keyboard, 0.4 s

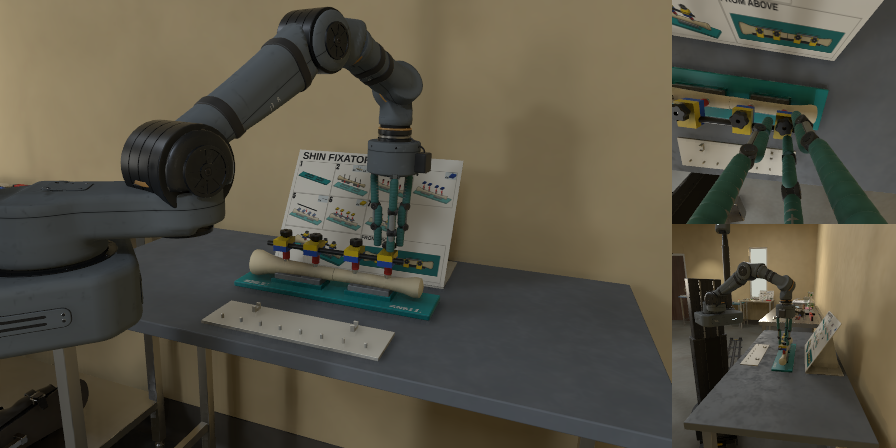R 112 293 980, 0 100 0, 87 0 48, 35. Base. Camera 1273, 1 26 97, 100 -2 0

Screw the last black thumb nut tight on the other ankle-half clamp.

> q51
